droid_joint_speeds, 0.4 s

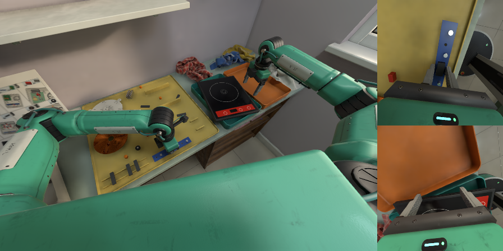R joints 68 61 -65 87 -101 94 108, 619 -470 885, 0 0 -100, -100 -7 0, 100. L joints 71 23 -90 127 -108 94 33, 363 23 830, -1 0 -100, -94 -34 1, 28. Torso joints 580. Base. Camera 124 -16 1358, 54 -11 -83, -20 -98 0

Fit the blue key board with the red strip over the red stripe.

[0.00, 0.00, 0.00, 0.00, 0.00, 0.00, 0.00, 0.09, 0.00, 0.00, 0.00, 0.00, -0.01, 0.00, 0.00, 1.00, 0.000, 0.000, 0.000, 0.000]
